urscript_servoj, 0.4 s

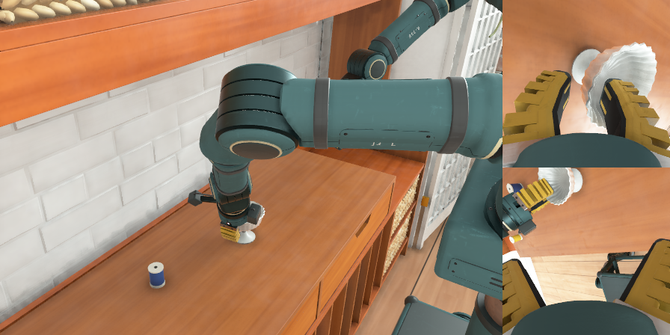R joints 49 55 46 122 96 -23 71, 502 -131 231, 24 48 -84, -16 -84 -52, 87. L joints 26 79 27 87 111 -14 54, 612 67 70, 25 -46 -85, 15 -85 50, 32. Torso joints 104. Camera 133 750 664, 48 -74 -47, -84 -55 1
servoj([0.8493, 0.9606, 0.8076, 2.1249, 1.6683, -0.3941, 1.2399]) # right
rq_move(0) # right
servoj([0.4564, 1.3708, 0.4627, 1.5112, 1.9389, -0.2454, 0.9446]) # left
rq_move(163) # left
set_torso([0.104])

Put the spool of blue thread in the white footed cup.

servoj([0.8489, 0.9602, 0.8073, 2.1254, 1.6672, -0.3938, 1.2414]) # right
servoj([0.4753, 1.3198, 0.4690, 1.5654, 1.9409, -0.2469, 0.9492]) # left
rq_move(167) # left
